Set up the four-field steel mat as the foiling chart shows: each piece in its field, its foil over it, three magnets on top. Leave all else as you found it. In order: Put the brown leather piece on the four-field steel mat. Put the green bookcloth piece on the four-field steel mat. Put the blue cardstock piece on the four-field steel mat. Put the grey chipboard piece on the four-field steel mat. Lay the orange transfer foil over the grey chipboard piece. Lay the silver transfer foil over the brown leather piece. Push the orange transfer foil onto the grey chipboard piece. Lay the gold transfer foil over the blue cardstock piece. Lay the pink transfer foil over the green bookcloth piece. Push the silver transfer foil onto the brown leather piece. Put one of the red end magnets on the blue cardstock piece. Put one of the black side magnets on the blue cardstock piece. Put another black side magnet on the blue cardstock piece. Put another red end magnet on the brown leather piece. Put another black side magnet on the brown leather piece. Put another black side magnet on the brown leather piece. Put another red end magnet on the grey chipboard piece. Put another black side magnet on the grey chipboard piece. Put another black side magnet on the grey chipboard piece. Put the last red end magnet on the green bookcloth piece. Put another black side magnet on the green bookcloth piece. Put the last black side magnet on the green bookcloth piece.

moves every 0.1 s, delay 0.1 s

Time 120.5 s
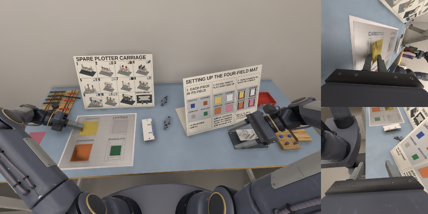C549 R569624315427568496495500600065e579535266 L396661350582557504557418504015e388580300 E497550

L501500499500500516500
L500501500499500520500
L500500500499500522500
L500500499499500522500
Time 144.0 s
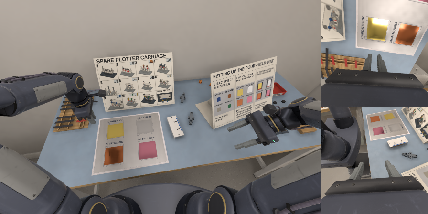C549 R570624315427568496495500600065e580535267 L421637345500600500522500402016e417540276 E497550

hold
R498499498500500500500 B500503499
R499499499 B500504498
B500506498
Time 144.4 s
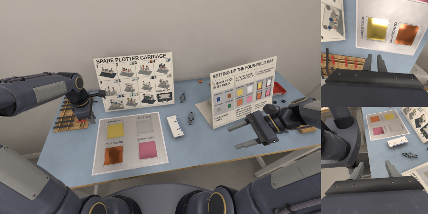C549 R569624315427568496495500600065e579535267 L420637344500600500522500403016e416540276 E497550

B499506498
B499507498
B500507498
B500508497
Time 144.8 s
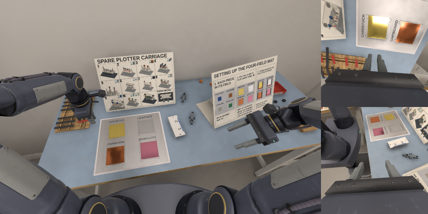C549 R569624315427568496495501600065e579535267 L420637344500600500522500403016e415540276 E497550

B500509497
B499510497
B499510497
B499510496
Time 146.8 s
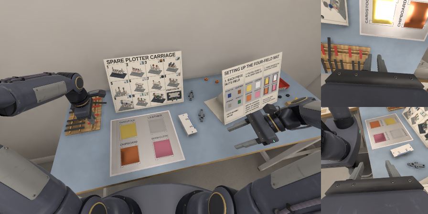C549 R569624315427568496495501600065e579535267 L421637344500600500522500403016e416540276 E497550

B500505498
B500504498
B500503499
B499502499
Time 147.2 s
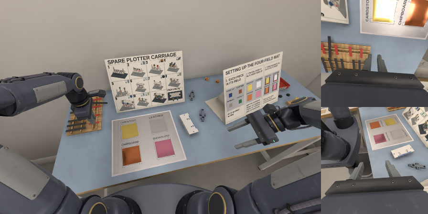C549 R569624315427568496495501600065e579535267 L421637344500600500522500403016e416540276 E497550

hold
hold
hold
hold
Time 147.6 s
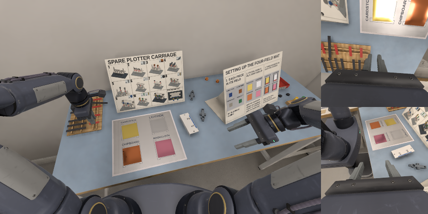C549 R569624315427568496495501600065e579535267 L421637344500600500522500403016e416540276 E497550

hold
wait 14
L495505505501500497504
L490512512502500494500
L484521521502500490500
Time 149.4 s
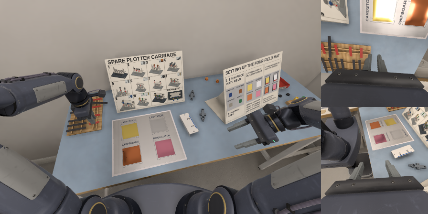C549 R569624315427568496495501600065e579535267 L419638346502600501522500402016e414541279 E497550

L482525525503500488500
L481527524503500489500
L485526519503500491500
L492522511502500495500
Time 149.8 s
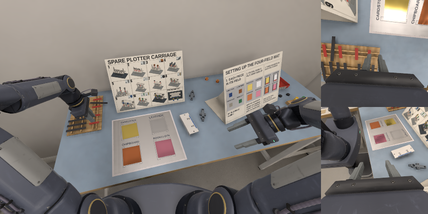C549 R569624315427568496495501600065e579535266 L413647355516599503522500402020e409548286 E497550

L496518505501500497500
L499510500
L499504499
hold
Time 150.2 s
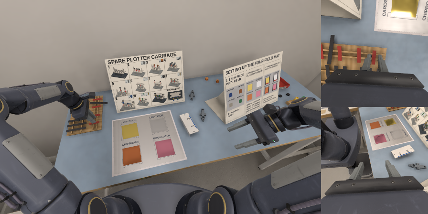C549 R569624315427568496495501600065e579535266 L411655358522598505522500402020e405553291 E497550

L500500499
hold
hold
L500501499501500496500
L500503500502500492500
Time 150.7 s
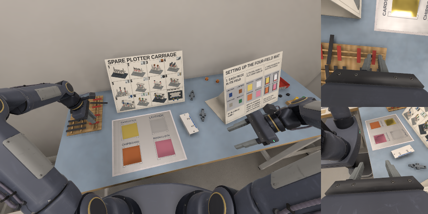C549 R569624315427568496495501600065e579535266 L411656358523597505522500402020e404554291 E497550

L500504500503500490500
L500504500503500489500
L500505499502500490500
L500506499502500492500
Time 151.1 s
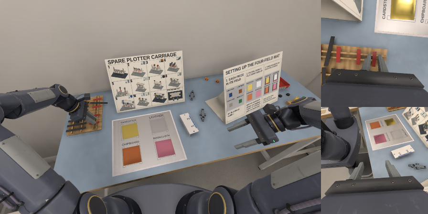C549 R569624315427568496495501600065e579535267 L411658358537593508522500402020e399558290 E497550

L501507499501500495500
L500507499
L501505499
hold
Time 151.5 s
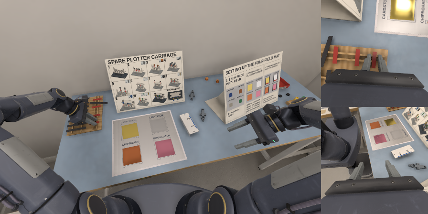C549 R569624315427568496495501600065e579535266 L411661358541591509522500402020e397560291 E497550

hold
hold
L500500499501500500490
hold
hold
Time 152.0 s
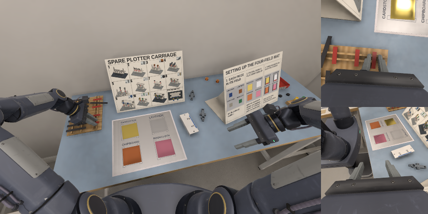C549 R569624315427568496495501600065e579535266 L411661358541591510522500402020e396560290 E497550

hold
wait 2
L501494498500500500497
L503484496
L512481489
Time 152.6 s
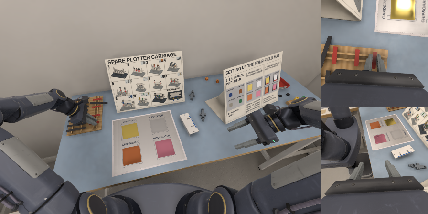C549 R569624315427568496495501600065e579535266 L411660358541591510522500402012e397559289 E497550

L525485478
L536493467501500500500
L544496460
L548498456501500500500
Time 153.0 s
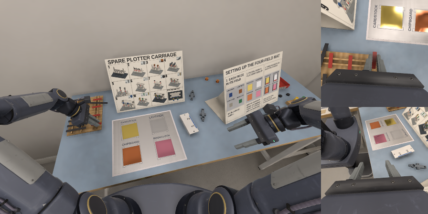C549 R569624315427568496495501600065e579535266 L422655348541591511522501403012e402549280 E497550

L549498456501500500500
L550498455502501500500
L549498455
L549498455501500500500
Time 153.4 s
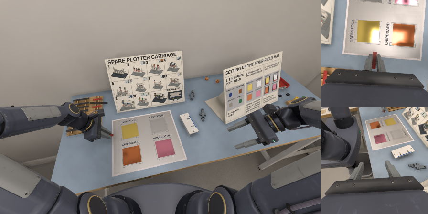C549 R569624315427568496495501600065e579535267 L440654332540591512522503402012e407543273 E497550

L549498456501500500500
L548498456501500500500
L544500459501500500500
L534505468
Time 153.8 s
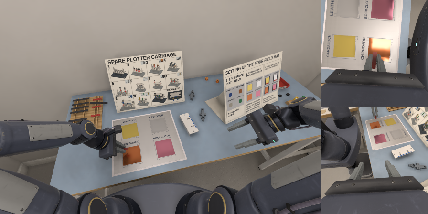C549 R569624316427568496495501600065e579535267 L460654314540591514522505403012e413538265 E497550

L520513481
L509514492
L502509498
L500503499
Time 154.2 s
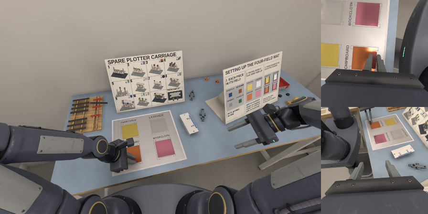C549 R569624315427568496495501600065e579535267 L470658305540591514522506403012e416538271 E497550

hold
hold
L500500499501500500500
hold
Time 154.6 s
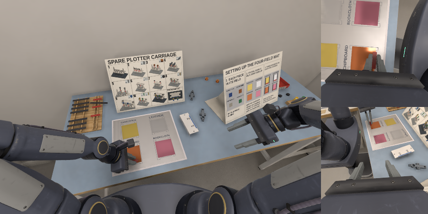C549 R569624315427568496495501600065e579535267 L470659305540591514522506403012e416538271 E497550

hold
hold
L499504499
L498509499
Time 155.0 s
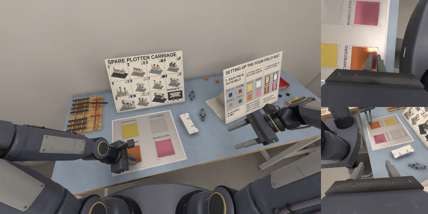C549 R569624316427568496495501600065e579535267 L470659305540590515522506403012e415539273 E497550

L498510499
L499507499
L500503499
L500501499
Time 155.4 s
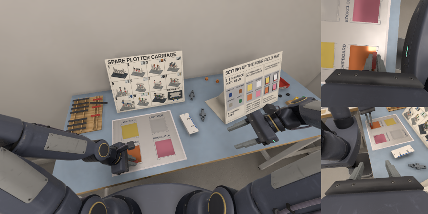C549 R569624315427568496495501600065e579535267 L470663305540590515522506403012e415540277 E497550

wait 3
L499500499500500500508
hold
hold
L500499499
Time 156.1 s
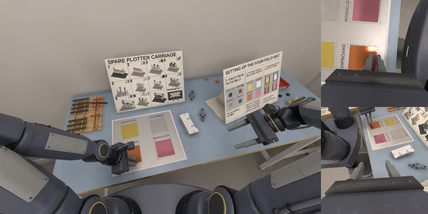C549 R569624315427568496495501600065e579535267 L470663305540591515522506403020e415540277 E497550

L499493500
L497483501
L487478506499500502500
L473482512498500504500
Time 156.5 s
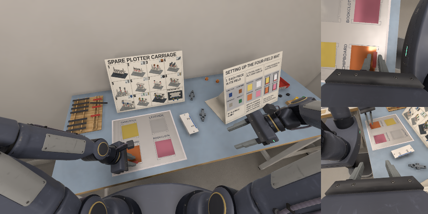C549 R569624315427568496495501600065e579535267 L469659306540591515522506403020e415538269 E497550

L459489520498500506500
L449494525498500507500
L441496530497500508500
L439496530496500509500
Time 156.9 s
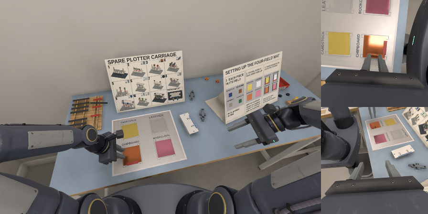C549 R569624316427568496495501600065e579535267 L451654315532594512522505402020e413537264 E497550

L440497529497500509500
L439497530497499509500
L439497530497499509500
L440497530497500510500
